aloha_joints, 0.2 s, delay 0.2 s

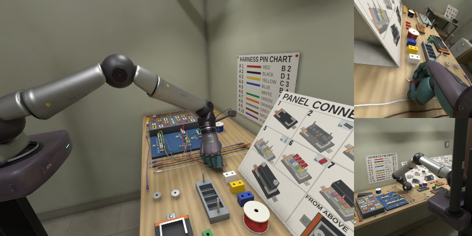R joints -6 76 11 48 -49 78 149, 691 -10 -5, 21 -10 -97, -41 -91 0, 4, tips 17 33 106, 18 61 107, 6 44 74, -10 40 66, -22 39 60. Torso joints 663. Base. Camera 482 -495 405, 13 93 -35, 98 -18 -12
[-0.112, 1.325, 0.186, 0.834, -0.850, 1.355, 2.607, 0.05, 0.017, 0.033, 0.106, 0.018, 0.061, 0.107, 0.006, 0.044, 0.074, -0.010, 0.040, 0.066, -0.022, 0.039, 0.060, 0.663, 0.000, 0.000, 0.000]

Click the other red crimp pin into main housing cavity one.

[-0.111, 1.338, 0.188, 0.819, -0.846, 1.360, 2.598, 0.00, 0.017, 0.037, 0.107, 0.018, 0.053, 0.108, 0.006, 0.044, 0.074, -0.010, 0.041, 0.066, -0.021, 0.039, 0.059, 0.663, 0.000, 0.000, 0.000]
